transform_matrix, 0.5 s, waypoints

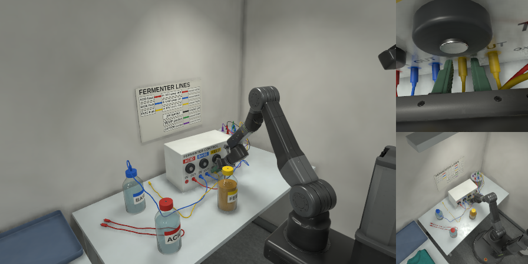R 669 -133 834, 70 14 -70, -12 -94 -31, 26. Base. Camera -205 795 1537, 70 -64 -33, -68 -73 -3
matrix: 0.699 -0.122 0.705 0.669 -0.303 -0.943 0.137 -0.133 0.648 -0.309 -0.696 0.834; gripper: 0.026
base: 0.000 0.000 0.000

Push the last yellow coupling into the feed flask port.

matrix: 0.699 -0.121 0.704 0.666 -0.302 -0.943 0.138 -0.134 0.648 -0.310 -0.696 0.837; gripper: 0.022
